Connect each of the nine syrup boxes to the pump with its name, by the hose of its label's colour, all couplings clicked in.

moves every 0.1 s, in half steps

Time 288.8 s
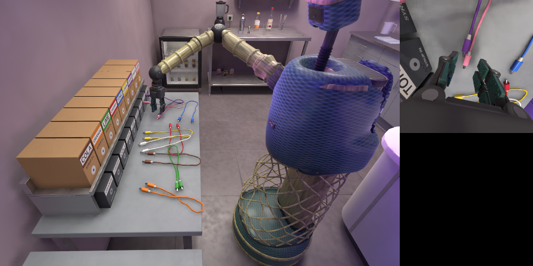C538 R433681549497599488595500469044e528582619

hold
R495512483501502502478
R490526468
R490536461500502500500
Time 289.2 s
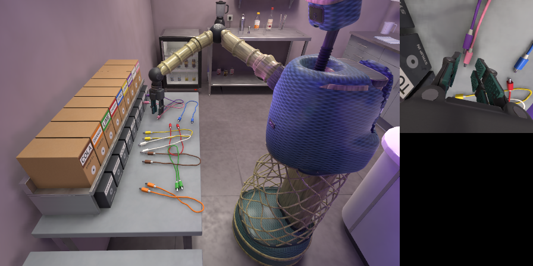C538 R432683546496599489595501468034e525582617

R492540469
R495536483500502500500
R502530493500500500500e491514497
R518516496500494500500e506512511
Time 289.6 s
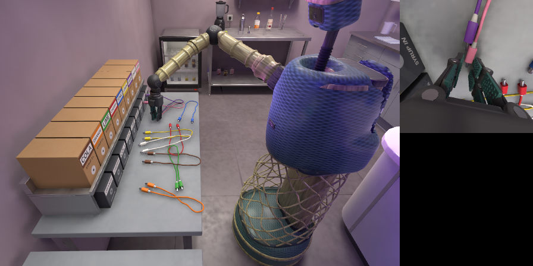C538 R430692541496599489594500467022e521584613

R532506496500488500500
R539502502501484502500
R535502516500482500500
R525502532500484500500
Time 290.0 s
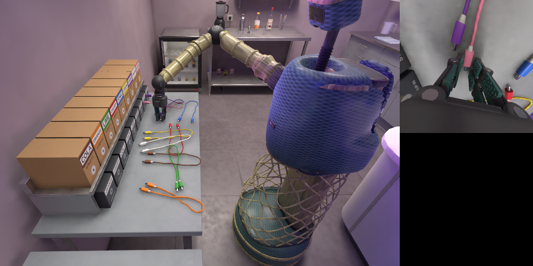C538 R437692542497599489597500478022e525584617

R515502539500488500500
R509502541
R505502536500498500500e522516524
R505502522
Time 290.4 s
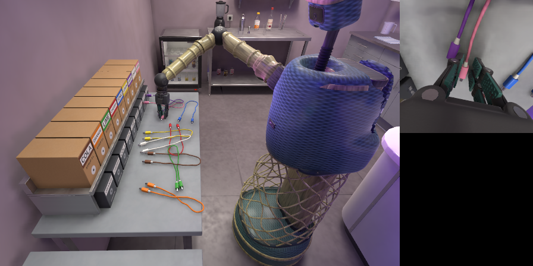C538 R440692550497599488599500483022e530587623

hold
R500502500
hold
hold
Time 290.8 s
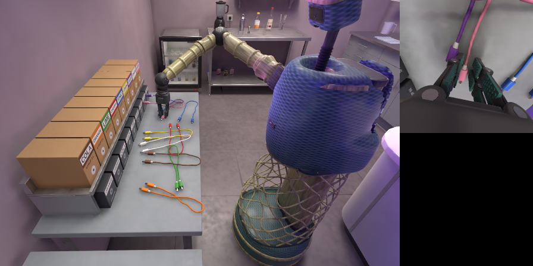C538 R440692551498599488599500483022e531587623

hold
hold
R496502501500494500500
R492502502500490500478
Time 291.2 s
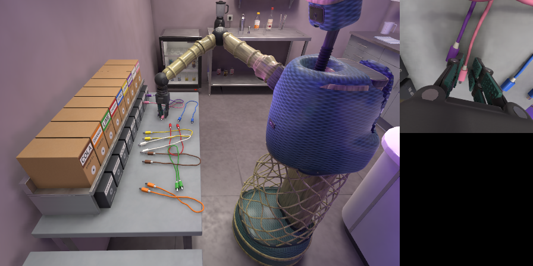C538 R440692551498599488599500486022e531587623

R494502502
hold
hold
hold
hold
